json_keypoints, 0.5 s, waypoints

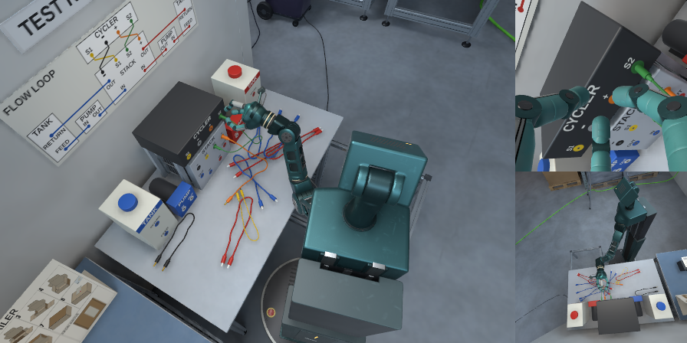R 452 444 1174, 24 89 -39, -10 -38 -92, 27, tips 0 -22 153, 19 11 153, -19 11 153. Base. Camera -247 103 2055, 47 18 -86, 25 -97 -6
{"arm": {"points": [423.4, 338.0, 1221.5, 454.5, 453.3, 1195.6, 449.8, 435.6, 1152.8], "thumb": [0.0, -21.6, 152.7], "index": [18.6, 10.8, 152.6], "middle": [-18.7, 10.8, 152.6]}, "base": [0.0, 0.0, 0.000]}

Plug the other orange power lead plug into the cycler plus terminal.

{"arm": {"points": [423.2, 337.9, 1221.6, 454.3, 453.4, 1195.9, 449.6, 435.5, 1152.7], "thumb": [0.0, -21.8, 152.8], "index": [18.8, 11.3, 152.8], "middle": [-18.9, 11.3, 152.7]}, "base": [-56.0, 0.1, -0.004]}
